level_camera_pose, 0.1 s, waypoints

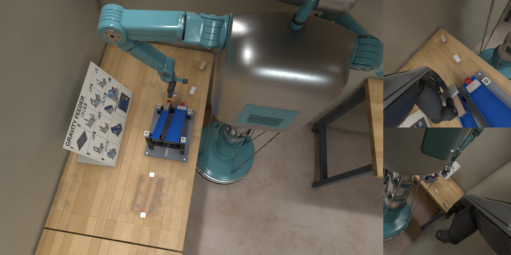R 505 969 797, 0 100 0, -100 0 0, 21, tips 15 22 125, 15 73 125, 6 43 74. L -45 1109 594, -7 87 -49, -13 -49 -86, 11, tips 17 -27 106, 18 -64 107, 6 -44 69. Base. Camera 1282, 4 93 36, 100 -5 0
R626742449500600500400500500021t500500500i500500500m500500500 L489777399493587451487451414011t500500500i500500500m500500500 B500500500

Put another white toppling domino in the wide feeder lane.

R626742449500600500400500500023 L493779392493586450486449415010i500502499m500500499
